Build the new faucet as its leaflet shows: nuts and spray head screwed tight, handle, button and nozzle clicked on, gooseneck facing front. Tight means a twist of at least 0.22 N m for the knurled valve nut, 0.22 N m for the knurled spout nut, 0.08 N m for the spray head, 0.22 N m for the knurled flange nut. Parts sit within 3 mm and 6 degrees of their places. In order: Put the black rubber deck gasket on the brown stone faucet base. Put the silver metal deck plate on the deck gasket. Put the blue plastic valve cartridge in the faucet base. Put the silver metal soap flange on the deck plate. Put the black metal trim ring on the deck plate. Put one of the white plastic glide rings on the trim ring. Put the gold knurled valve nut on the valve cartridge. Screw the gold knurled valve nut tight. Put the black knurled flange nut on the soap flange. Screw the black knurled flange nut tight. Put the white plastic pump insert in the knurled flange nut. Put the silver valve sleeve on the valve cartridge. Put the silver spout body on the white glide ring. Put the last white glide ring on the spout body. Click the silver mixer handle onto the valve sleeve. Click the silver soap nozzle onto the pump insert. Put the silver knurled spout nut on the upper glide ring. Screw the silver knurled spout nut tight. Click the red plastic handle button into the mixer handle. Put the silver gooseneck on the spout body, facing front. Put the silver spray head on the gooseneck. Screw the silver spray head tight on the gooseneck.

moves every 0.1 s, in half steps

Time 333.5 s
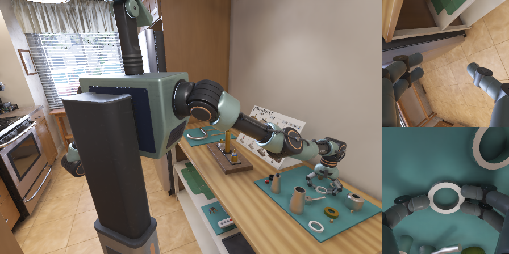C521 R649653428500600500578500437037t500472629i512526631m488526630e580572397 L423643533516572568478570432060t500539645i512462647m488462646e372602425

R497504499
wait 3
R497498499
R497496499
R497492499
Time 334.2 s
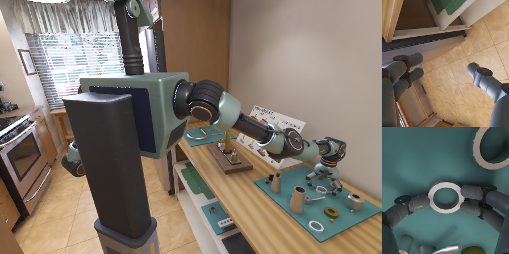C521 R649653428500600500578500437037t500472629i512526631m488526630e579572396 L423643533516572568478570432060t500539645i512462647m488462646e372602425

R497486499
R499480498
R499480498
R497482499
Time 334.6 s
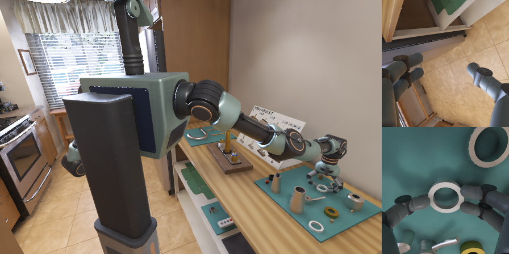C521 R650650428500600500578500437037t500472630i512526631m488526630e580572394 L423643533516572568478570432060t500539645i512462647m488462646e372602425

R497484499498500501500
R497486499
R498490501
R497494499
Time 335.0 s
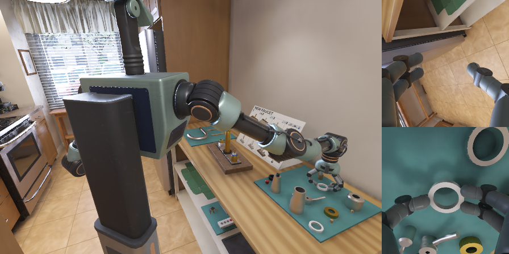C521 R650648428500600499578500437037t500472630i512526631m488526630e580572393 L423643533516572568478570432060t500539645i512462647m488462646e372602425

hold
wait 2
R497494499 L497496499
R497482499e500486500 L497486499e501486502
R497468499e501470502 L497470499e503470501
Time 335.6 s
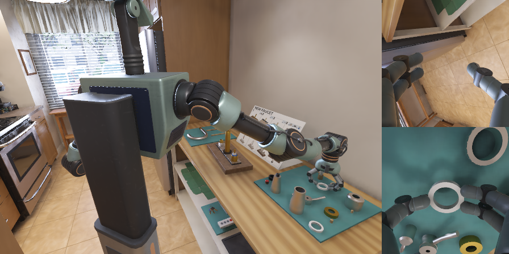C521 R650647428500600499578500437037t500472630i512526631m488526630e580571393 L423642533516572568478570432060t500539645i512462647m488462646e371601425

R497454499e500456500 L497456499e501458502
R497446497e500456496 L497448499e499456503
R497444497e500456496 L497446499e497456503
R497448499e501456497 L497450499e499456503
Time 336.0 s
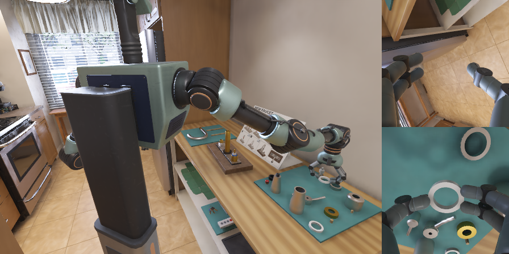C521 R650636428500600499578500437037t500472630i512526631m488526630e580562392 L423632533516572568478570432060t500539645i512462647m488462646e371592426

R497454499e501456502 L497454499e501458502
R497456499e501456502 L497456499e503458501
R497456499e501458502 L497458499e503458501
R497456499t500510495e501456502 L497456499e503458501
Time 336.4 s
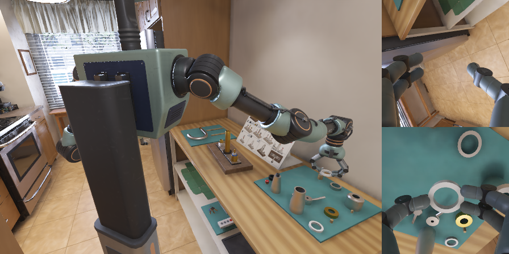C521 R650627428500600499578500437037t500472630i512526631m488526630e580553392 L423622533516572568478570432060t500539645i512462647m488462646e371583426

R497456499e501456502 L497458499e503458501
R497454499e501456502 L497456499e503458501
R496460500e500458504 L497464499e504460498
R497474499e499464509 L497476499e507466497
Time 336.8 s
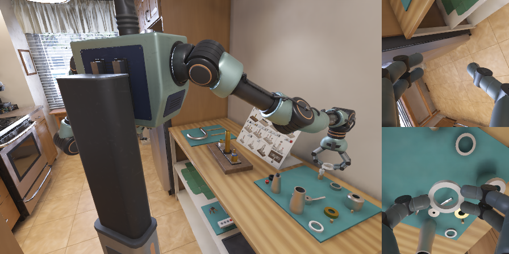C521 R650619428500600499578500437037t500472630i512526631m488526630e580544392 L423614533516572568478570432060t500539645i512462647m488462646e371574426

hold
hold
hold
hold
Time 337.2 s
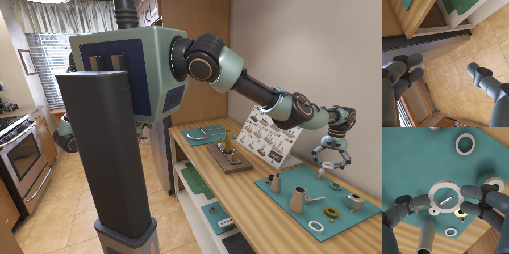C521 R650618428500600499578500437037t500472630i512526631m488526630e580542393 L423613533516572568478570432060t500539645i512462647m488462646e372572425

hold
R484492509500496500500
R469490524501490502500
R452488537501484502500
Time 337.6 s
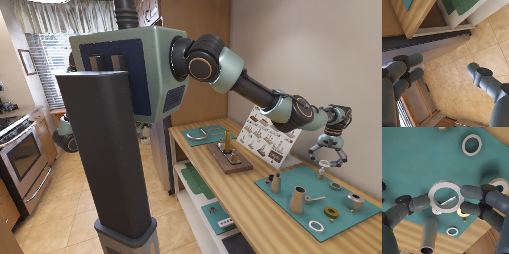C521 R646617431499600500581501441037t500472630i512526631m488526630e579543392 L423613533516572568478570432060t500539645i512462647m488462646e372572425

R441486546501480502500
R436486550501478502500
R436486550501478502500
R436486550501478502500
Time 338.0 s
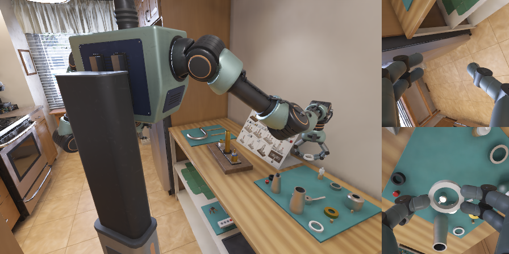C521 R635615441499600500588501453037t500472630i512526631m488526630e575549389 L423613533516572568478570432060t500539645i512462647m488462646e372572425

R438484549501480502500
R438484549501480502500
R438486549501478502500
R438486549501478502500
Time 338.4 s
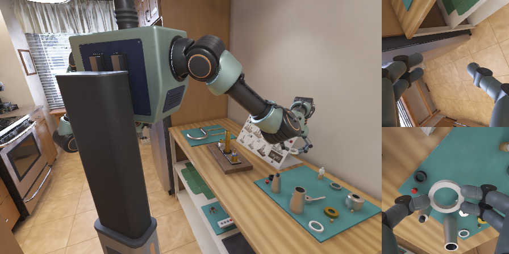C521 R621612453498600500595502469037t500472630i512526631m488526630e571553391 L423613533516572568478570432060t500539645i512462647m488462646e372572425

R439484551501478502500
R438486554501478502500
R439488551501478502500
R438488549501480502500
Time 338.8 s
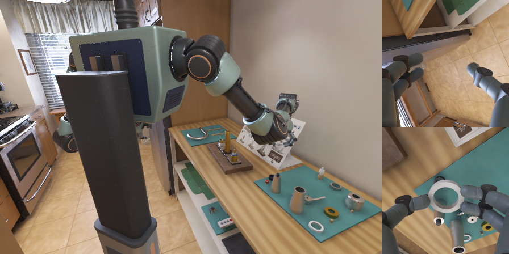C521 R608610464497600499599503484037t500472630i512526631m488526630e566558398 L423613533516572568478570432060t500539645i512462647m488462646e372572425

R438486549501480502500
R439484551501478502500
R439484551500478500500
R438484549500478500500
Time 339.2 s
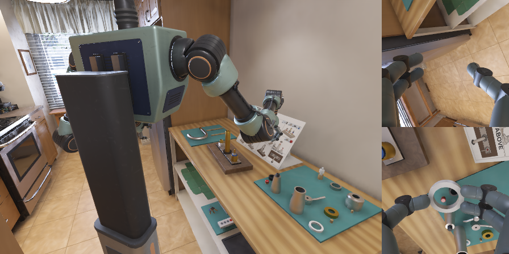C521 R596607475496600499600504500037t500472630i512526631m488526630e559562406 L423613533516572568478570432060t500539645i512462647m488462646e372572425

R439484551501478502500
R439484551501478502500
R441486550501478502500
R441484550501478502500
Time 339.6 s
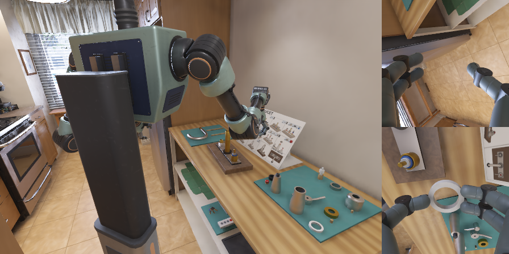C521 R583604486495600499599505516037t500472630i512526631m488526630e550563416 L423613533516572568478570432060t500539645i512462647m488462646e372572425

R439484551501478502500
R441484550500480500500
R443486550500478500500
R442492548500476500500
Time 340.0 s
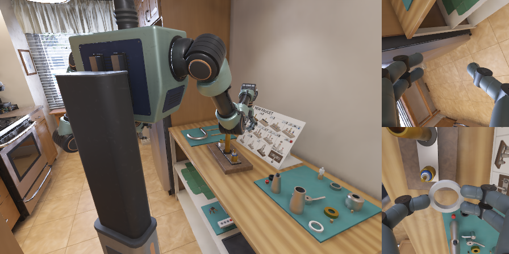C521 R573602495495600498596505529037t500472630i512526631m488526630e541562427 L423613533516572568478570432060t500539645i512462647m488462646e372572425

R440498549502476499500
R442504548500476500500
R446504548500476500500
R449506545501478502500
